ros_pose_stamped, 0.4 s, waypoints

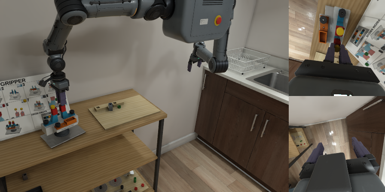R 350 -446 164, 24 -21 -95, -3 -98 21, 94. L 265 617 197, 0 1 -100, 98 19 0, 19. Base. Camera -788 855 775, 72 -52 -47, -57 -82 4
right_pose: {position: {x: 0.3498, y: -0.4459, z: 0.1643}, orientation: {x: 0.987, y: 0.000, z: 0.120, w: 0.104}}
right_gripper: {position: 0.0940}
left_pose: {position: {x: 0.2649, y: 0.6165, z: 0.1966}, orientation: {x: -0.635, y: -0.773, z: -0.003, w: 0.001}}
left_gripper: {position: 0.0189}
base: {forward: 0.0000, left: 0.0000, turn_left: 0.000}

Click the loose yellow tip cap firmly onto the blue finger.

right_pose: {position: {x: 0.3498, y: -0.4457, z: 0.1644}, orientation: {x: 0.987, y: 0.000, z: 0.120, w: 0.104}}
left_pose: {position: {x: 0.2657, y: 0.6163, z: 0.2032}, orientation: {x: -0.634, y: -0.773, z: 0.002, w: -0.003}}
left_gripper: {position: 0.0000}
base: {forward: -0.0001, left: 0.0001, turn_left: 0.000}
